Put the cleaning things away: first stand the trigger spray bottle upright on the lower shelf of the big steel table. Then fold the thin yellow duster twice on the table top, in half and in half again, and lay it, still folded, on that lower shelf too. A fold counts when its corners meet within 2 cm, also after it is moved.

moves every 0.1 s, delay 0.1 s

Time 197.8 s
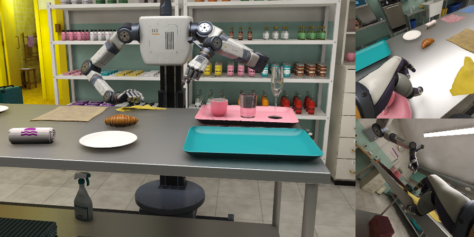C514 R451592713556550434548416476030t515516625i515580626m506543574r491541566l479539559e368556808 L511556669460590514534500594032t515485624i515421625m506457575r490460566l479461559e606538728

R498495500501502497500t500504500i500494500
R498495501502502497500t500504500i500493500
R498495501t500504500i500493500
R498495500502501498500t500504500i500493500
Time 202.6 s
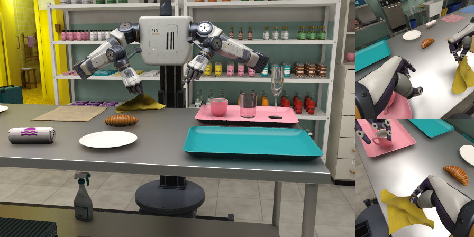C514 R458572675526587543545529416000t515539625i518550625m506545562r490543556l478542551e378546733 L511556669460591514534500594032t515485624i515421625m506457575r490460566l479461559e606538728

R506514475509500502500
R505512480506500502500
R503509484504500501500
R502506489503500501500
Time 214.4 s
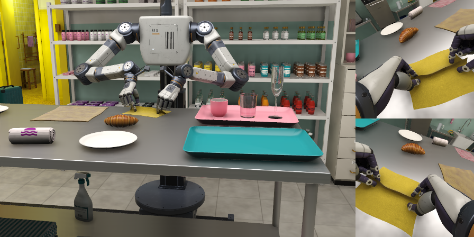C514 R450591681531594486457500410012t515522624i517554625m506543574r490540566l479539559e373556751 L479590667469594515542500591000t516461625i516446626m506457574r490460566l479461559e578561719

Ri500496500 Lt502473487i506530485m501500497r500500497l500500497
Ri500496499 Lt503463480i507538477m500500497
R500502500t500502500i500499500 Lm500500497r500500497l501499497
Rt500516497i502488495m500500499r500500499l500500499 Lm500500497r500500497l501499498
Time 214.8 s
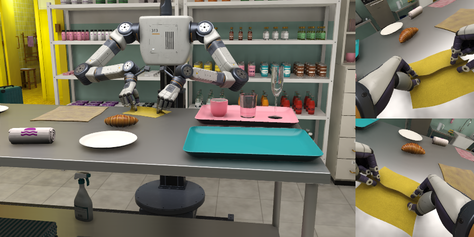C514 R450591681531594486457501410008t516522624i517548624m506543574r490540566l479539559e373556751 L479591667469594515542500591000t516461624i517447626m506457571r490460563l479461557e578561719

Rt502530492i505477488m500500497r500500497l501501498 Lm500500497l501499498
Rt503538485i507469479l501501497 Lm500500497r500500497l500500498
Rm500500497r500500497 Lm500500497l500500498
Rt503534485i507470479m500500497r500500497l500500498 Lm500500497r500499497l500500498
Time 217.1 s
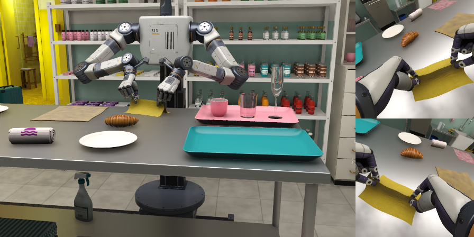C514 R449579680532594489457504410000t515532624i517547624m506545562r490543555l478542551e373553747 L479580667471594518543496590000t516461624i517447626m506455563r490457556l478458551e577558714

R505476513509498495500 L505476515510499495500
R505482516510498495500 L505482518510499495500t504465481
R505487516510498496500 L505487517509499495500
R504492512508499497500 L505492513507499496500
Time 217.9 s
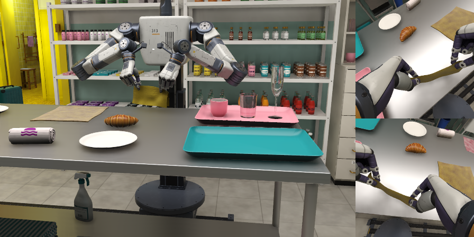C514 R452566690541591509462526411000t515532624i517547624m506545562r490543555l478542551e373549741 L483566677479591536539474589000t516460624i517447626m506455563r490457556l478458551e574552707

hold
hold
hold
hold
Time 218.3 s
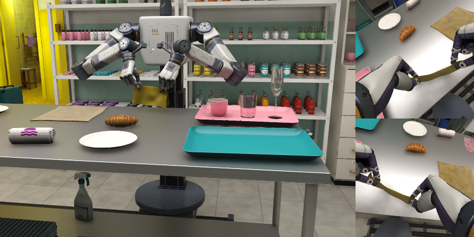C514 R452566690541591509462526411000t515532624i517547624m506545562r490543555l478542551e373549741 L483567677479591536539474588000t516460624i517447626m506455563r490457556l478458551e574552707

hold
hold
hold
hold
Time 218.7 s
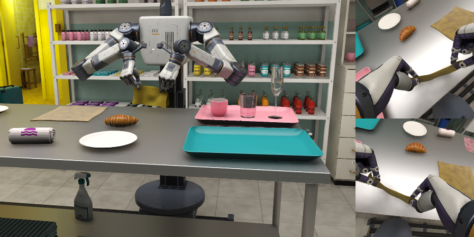C514 R452566690541591509462526411000t515532624i517547624m506545562r490543555l478542551e373549741 L483567677479591536539474588000t516460624i517447626m506455563r490457556l478458551e574552707

hold
hold
hold
hold
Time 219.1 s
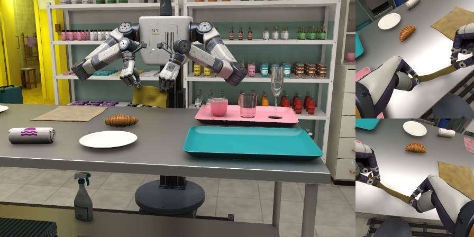C514 R452566690541591509462526411000t515532624i517547624m506545562r490543555l478542551e373549741 L483567677479591536539474588000t516460624i517447626m506455563r490457556l478458551e574552707

hold
hold
hold
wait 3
R498506497503500499500 L499506497503500499500
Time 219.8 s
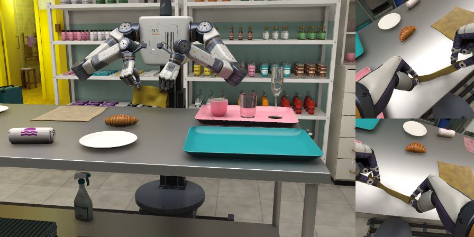C514 R452566690541591509462526411000t515532624i517547624m506545562r490543555l478542551e373549741 L483567677479591536539474588000t516460624i517447626m506455563r490457556l478458551e574552707

R497513493506500497500 L497512494506500497500
R495519489508500496500 L495519490509500496500
R493523486508500496500 L493523486509500496500
R491524483507500496500 L492524483508500496500
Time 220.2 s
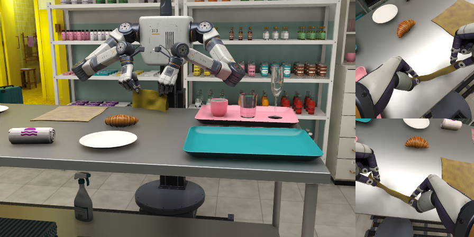C514 R451572687544588517463535414000t515532624i517547624m506545562r490543555l478542551e373550742 L481572674482588544538464586000t516460624i517447626m506455563r490457556l478458551e571553705

R490524480506500497500 L490523480505499497500
R489522478 L489521478502499499500
R489520478 L490521478501500500500
R491517481t502520493i504480490 L491517480500500500500
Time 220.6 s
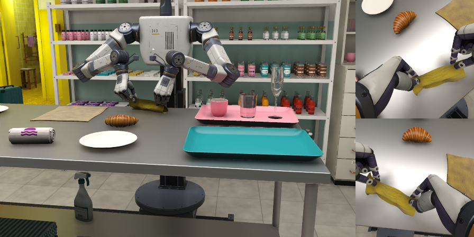C514 R447582679547585523464543417000t515532624i517547624m506545562r490543555l478542551e374551743 L478581666484585550536457583000t516460624i517447626m506455563r490457556l478458551e564554703

R493514484t501516495i503483492 L492514484
R494510488 L494510487
R495507491 L495507491
R498504495 L498504495
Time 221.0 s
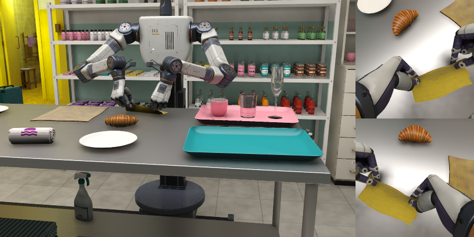C514 R444587673547585523464542417000t516532624i518547624m506545562r490543555l478542551e375552743 L475587659484585551536457583000t516460624i517447626m506455563r490457556l478458551e559554702

R499501498500501500500
R500500500
hold
hold
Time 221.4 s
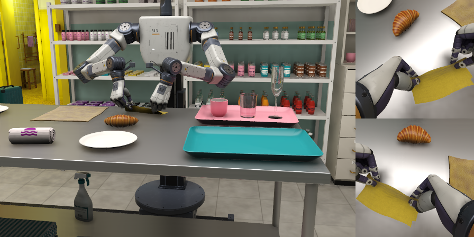C514 R444588672547585523464542417000t516532624i518547624m506545562r490543555l478542551e375552742 L475588659484585550536458583000t516460624i517447626m506455563r490457556l478458551e558554701

R499501498503500499500 L498501497503500499500
R498502495506500497500 L497502494506500497500
R496503491508500495500 L495503492509500495500
R495504490510500494500 L495504491510500495500
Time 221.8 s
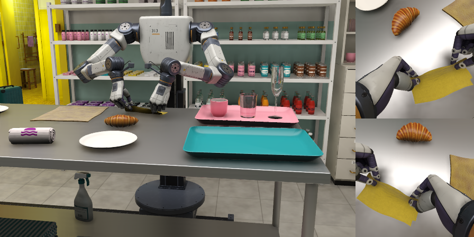C514 R444588671549583528465548420000t516532624i518547624m506545562r490543555l478542551e376552741 L474588657486582555535452580000t516460624i517447626m506455563r490457556l478458551e556553700

R496504491510499495500 L495504491510500495500
R496503492509500496500 L496503492509500495500
R497503494507500497500 L497502494507500496500
R498502496506500497500 L498502496505500497500
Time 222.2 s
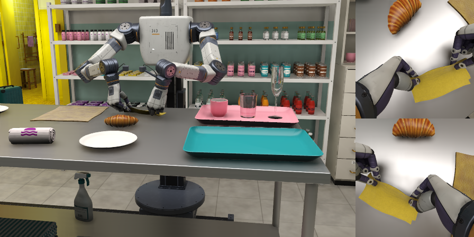C514 R442589667554575539468561427000t516532624i518547624m506545562r490543555l478542551e379551737 L472589654492574566531439573000t516460624i517447626m506455563r490457556l478458551e547549696

R499501498 L499501497503500499500
L500500499
hold
hold
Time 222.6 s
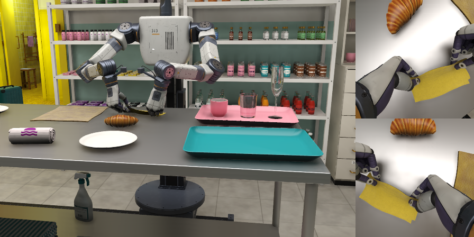C514 R442590667556572542470564430000t516532624i518547624m506545562r490543555l478542551e380551735 L472589653493572569531436570000t516460624i517447626m506455563r490457556l478458551e543547694

hold
R499499498498500501500t501514496i502487494m500499501r500499501l500500501 L499499498497500501500t503470484i507534481m500500501r500500501l500501501
R498498497495500503500t500503499i499503500m500499505r500498504l500500503e495496501 L498498497495500502500t500489494i502513493m500501505r500502503l501502502
R498496497494500504500t500491500i498521501m500499507r500498508l501498506 L498497496494500503500t499512500i499486500m500502510r500502505l500501504
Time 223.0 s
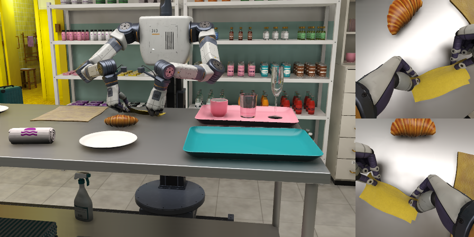C514 R442589666555573540469563428000t516532624i518547624m506545563r490543556l478542551e380551735 L472589653492574567531438572000t516460624i516447626m506455563r490457556l478458551e544547694

R498496497494500503500t500487501i498526501m500498509r500498508l501498507 L499497496493500503500t499520501i499479500m500500508r500502508l500502505
R498496496493500503500t499487501i498523500m500499507r500500504 L499496497493500503500t499524501i499477499
R498497496493500503500i499511500m500500505r500500502l500499503 L498496497493500503500t499514501i499488500m500500502r500500504l500500502
R498497497494500503500t500498500i499505500r500500502 L498497496494500503500t499504500i499492500r500500502l501500502
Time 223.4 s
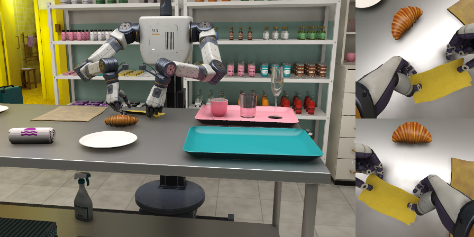C514 R441588664551579533466554422022t515521625i515572625m506543573r490541564l479540558e378550736 L471588651489579560533446577023t515480624i516428625m506455572r490460564l478461557e547549695

R498497497494500503500 L498497496494500504500t500499500m500501502
R499497497493500503500 L499497497494500504500
R499497497493500503500i500499500 L499497497494500503500i500501500l500500502
Ri500499500 L499497498496500502500i500503500
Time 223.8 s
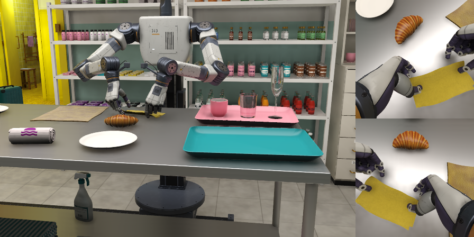C514 R440587663548584525465545418025t515519625i515575625m506544574r490540566l479539559e377550737 L470587649485584552536455582026t515481624i515423625m506457574r490460566l479461558e549550696

R499499499
hold
hold
hold
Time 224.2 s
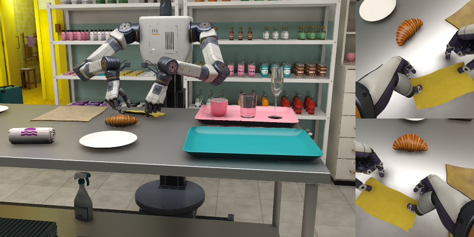C514 R440586662547585523464543417024t515519625i515574625m506544574r490540566l479539559e376550738 L470586649484585550536458583024t515481624i515425625m506457574r490460566l478461560e550550697

R498490497497500502500t500495500i500505500 L499493498497500501500e503495497
R496480494493499504500 L497485495494500501500
R492473496489496504500 L495480498491500501500
R490474502488493503500 L494482504489499501500
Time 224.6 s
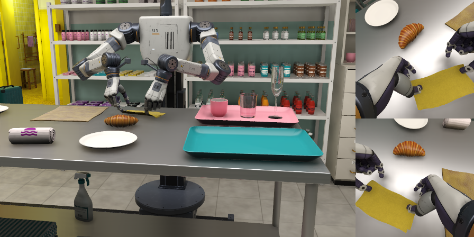C514 R439581660544588518464536414030t515516625i515579625m506544574r490540566l479539559e376548737 L470582647484588545537463585024t515481624i515425625m506457574r490460566l478461560e551549696

R487475509486490503500 L495486513487499499500
R487476513486488503500 L495490520486498497500
R487478515486487502500 L495493523486498496500
R487478516486486502500 L494494524486498496500
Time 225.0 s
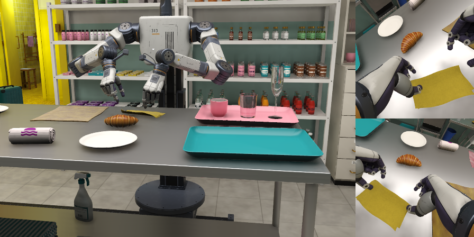C514 R433571663539592506476517404031t515515625i515579625m506544574r490540566l479539559e368545744 L467577652485595528534478592024t515481624i515425625m506457574r490460566l478461560e554549697

R486476524488487501500 L493498526486497494500
R486475532490488499500 L492501527486497493500
R488478535494490498500 L491503525488497493500
R491483532498493497500 L492505520491497494500
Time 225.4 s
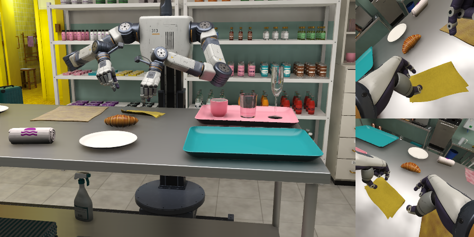C514 R427561673539592498494500400031t515515625i515579625m506544574r490541566l479539559e357539757 L464577662494599508529494596024t515481624i515425625m506457574r490460566l478461560e553552699

R494487525500495497500 L494506514494497495500
R496491518500497498500 L496505509497498497500
R498496510 L498502505498499498500
L499501502
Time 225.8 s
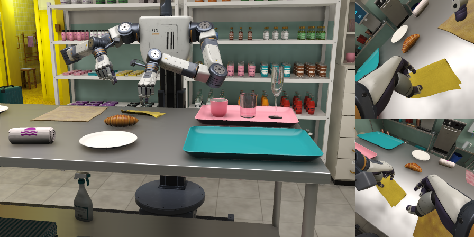C514 R425556683541591499500499400031t515515625i515579625m506544574r490541566l479539559e351531769 L462579667500600500525500597024t515481624i515425625m506457574r490460566l478461560e549554699

hold
hold
R500500500
L497504500501502500500
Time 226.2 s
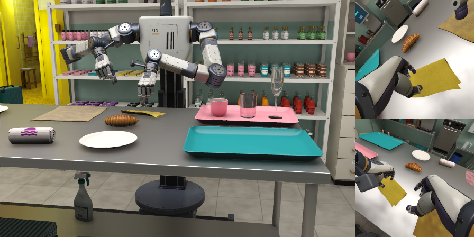C514 R425556684542591500500499400031t515515625i515579625m506544574r490541566l479539559e350530770 L462579667500600499525500597024t515481624i515425625m506457574r490460566l478461560e548554699

L493510499501505500500
L491517498501507500500
L492520498500505500500e501502502
L495518499500503501500
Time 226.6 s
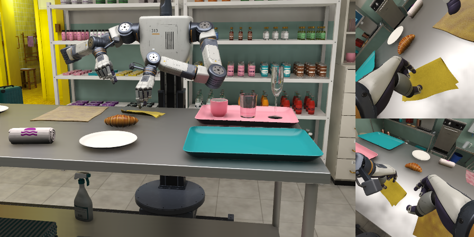C514 R425556684542591500500499400031t515515625i515579625m506544574r490541566l479539559e350530770 L459584667500600501532499595024t515481624i515425625m506457574r490460566l478461560e548554700

L499514500
L500510500
R500500500
hold
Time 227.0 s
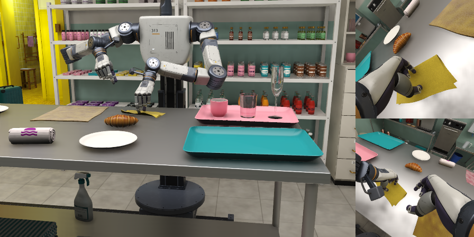C514 R425556684542591500500499400031t515515625i515579625m506544574r490541566l479539559e350530770 L458589667500600500533500594024t515481624i515425625m506457574r490460566l478461560e549556701

L500500500
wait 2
L500502500
L500504500
L500505500
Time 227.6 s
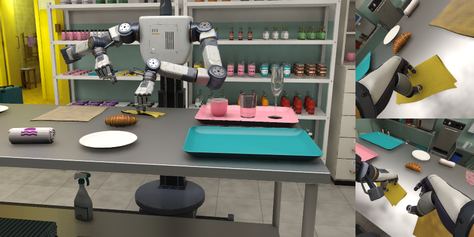C514 R425556684542591500500499400031t515515625i515579625m506544574r490541566l479539559e350530770 L458589667500600500533500594024t515481624i515425625m506457574r490460566l478461560e549556701

L500505500
L500505500
L500506500
hold
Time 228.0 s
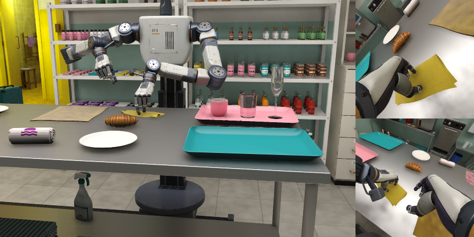C514 R425556684542591500500499400031t515515625i515579625m506544574r490541566l479539559e350530770 L458590666499600500533500594025t515481624i515426625m506457574r490460566l478461560e549556701

hold
Lt501500501
Li501500500
Lt501499501
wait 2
L502506502500502499500
L503506504500505499500
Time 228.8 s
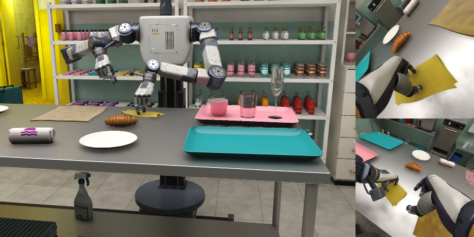C514 R425556684542591500500499400031t515515625i515579625m506544574r490541566l479539559e350530770 L458590667500600501533500594024t514481625i516426625m506457574r490460566l478461560e548556701

L504505507500509499500
L505505510500514499500t501502500
L507506512500517499500t501504500
L508506513501519500500i499501500
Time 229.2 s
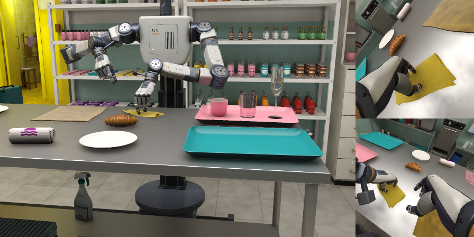C514 R425556684542591500500499400031t515515625i515579625m506544574r490541566l479539559e350530770 L459590669501600500547499588022t516478624i515425625m506457574r490460566l478461560e552555701

L508506514501520500500t500505500
L508506514501520499500
L507506514500520499500t499504500
L507506514500520499500i501502501
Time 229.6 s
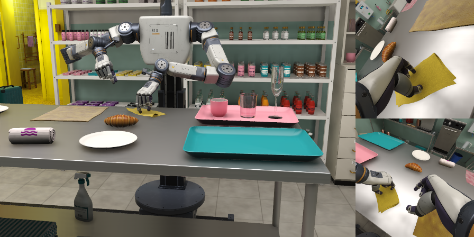C514 R425556684542591500500499400031t515515625i515579625m506544574r490541566l479539559e350530770 L462590675501600500569499572025t516480624i514425625m506457574r490460566l478461560e560553701

L508506514501520499500
L508506514501521499500t500503501
L508506514502521499500
L508506514502520499500i501503500
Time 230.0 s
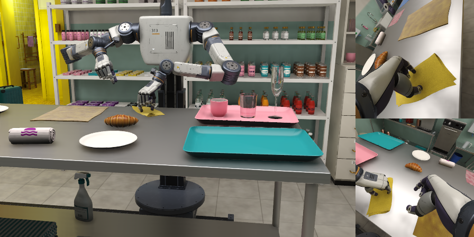C514 R425556684542591500500499400031t515515625i515579625m506544574r490541566l479539559e350530770 L464590680501600499587500550025t515481624i514425626m506457574r490460566l478461560e566550701

L508506514501520499500
L508506515501520499500
L508506515501520499500
L508506514501520499500t501501500i501501499
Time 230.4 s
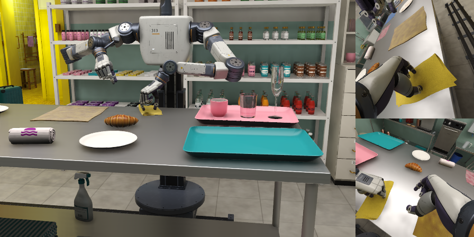C514 R425556684542591500500499400031t515515625i515579625m506544574r490541566l479539559e350530770 L466590686501600499597500524025t514482625i515426626m506457574r490460566l478461560e571546701

L507506513501519499500
L507506511501516499500
L506505509501513499500
L505505508501510499500i500499500
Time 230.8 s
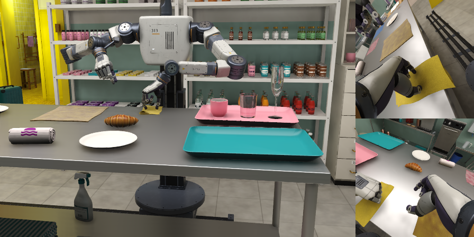C514 R425556684542591500500499400031t515515625i515579625m506544574r490541566l479539559e350530770 L468590690501600499600499500024t514481624i515427625m506457574r490460566l478461560e573543699

L503505505501506499500t502501501i500499501
hold
Lt503501501i500499501
L502506501t503500500
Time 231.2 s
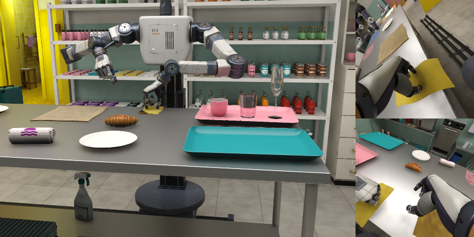C514 R425556684542591500500499400031t515515625i515579625m506544574r490541566l479539559e350530770 L469590692501600499600499493024t514481625i515427625m506457574r490460566l478461560e573542699

Li500498500
hold
L501506501
hold
R500503500499498500500t500492500i500508500
R502508500495496500500 Li500498501
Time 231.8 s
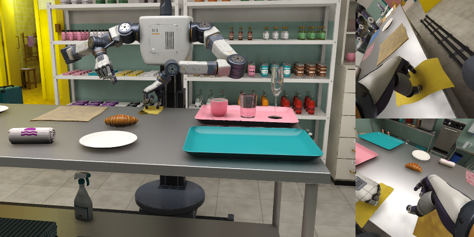C514 R425556684542591500501499400032t515515625i515579625m506544574r490541566l479539559e350530770 L469590692501600499600499493024t515481625i515426625m506457574r490460566l478461560e573542699

R504514499491495499500i500506500
R506519499488493499500
R507523500486492500500e500503515 Lt502500500
R508525500484491500500
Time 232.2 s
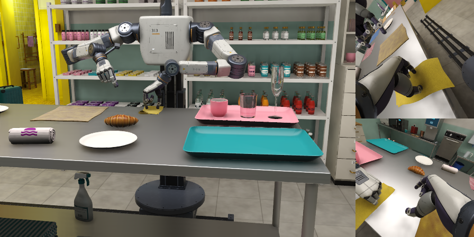C514 R427562683543590491509486401043t515507625i515587625m506544574r490541566l479539559e350531774 L469590692501600499600499493024t515481625i515427626m506457574r490460566l478461560e573542699

R509525501483490500500 Li501497500
R509525502483490500500
R510522506483490501500
R512517511483490501500
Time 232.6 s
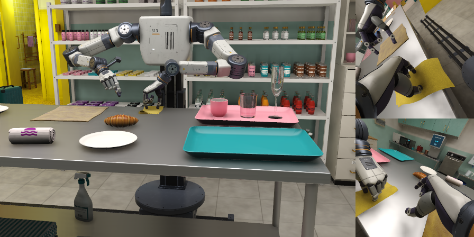C514 R431572684546586477522463410043t515507625i515587625m506544574r490541566l479539559e350534780 L469590692501600499600499493025t515481624i516426625m506457574r490460566l478461560e573542699

R514511518483490502500 Li500497501
R516507524483490503500
R518502528484491504500
R519500532484491504500 Lt501499500
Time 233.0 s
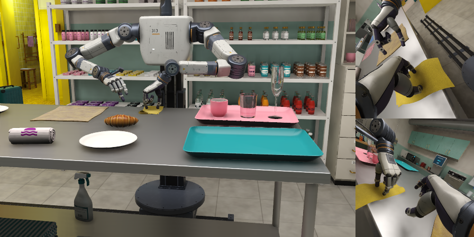C514 R436576692548580463536444425043t515507625i515587625m506544574r490541566l479539559e351537787 L469590692501600499600499493025t516481624i515426625m506457574r490460566l478461560e573542699

R519500533483490504500
R518501533483490503500
R518506531484490503500 Li500497500
R517513528484489502500 Li499497500
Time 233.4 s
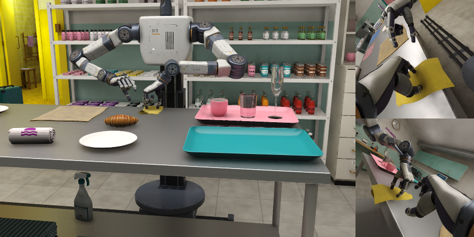C514 R444576705550571451547430446043t515507625i515587625m506544574r490541566l479539559e354540799 L469590692501600499600499493024t516481624i515426626m506457574r490460566l478461560e573542699

R517522525485488501500
R516529522486488499500
R520533513486491499500 Lt501500500
R528534500486496499500
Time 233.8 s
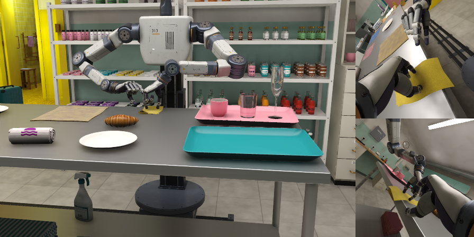C514 R451585715558560445554421471043t515507625i515587625m506544574r490541566l479539559e357543802 L469590692501600499600499493024t515481624i515425625m506457574r490460566l478461560e573542699

R533527489489501499500
R534515484494503499500
R529505485498502499500
R523501489
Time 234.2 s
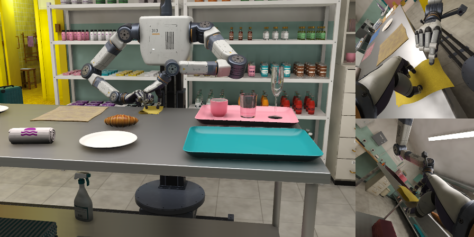C514 R464593712559551437552417482043t515507625i515587625m506544574r490541566l479539559e369560801 L469590692501600499600499493025t515481624i515425625m506457574r490460566l478461560e573542699

R514500492500500500500 Li500498501
R506500496
R501500499 Lt500499500
hold
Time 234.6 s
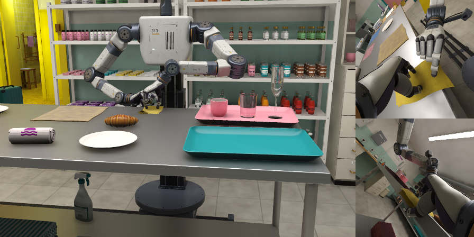C514 R470593709559550437552416482043t515507625i515587625m506544574r490541566l479539559e374565799 L469590692501600499600499493024t515481624i515426626m506457574r490460566l478461560e573542699

hold
Li501497500
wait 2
R499501499
L501506500500501499500i500498501
hold
